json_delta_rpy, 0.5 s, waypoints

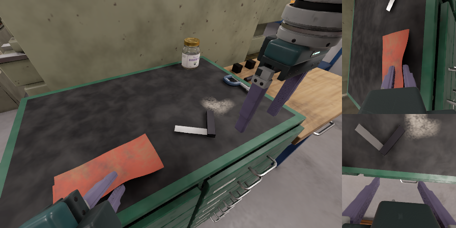R 270 -280 992, 0 0 -100, 0 -100 0, 80. L 304 1 929, 66 -31 -69, -75 -16 -64, 16. Head -28 44. Camera 172 -39 1191, 64 -34 -69, -47 -88 0

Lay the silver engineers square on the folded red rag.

{"right": {"position": {"x": 0.1, "y": 0.1, "z": 0.0}}, "left": {"position": {"x": 0.1, "y": 15.5, "z": 35.4}, "rotation": {"roll": 0.6, "pitch": 10.2, "yaw": 1.2}}, "head": {"pan": 0.0, "tilt": 0.1}}
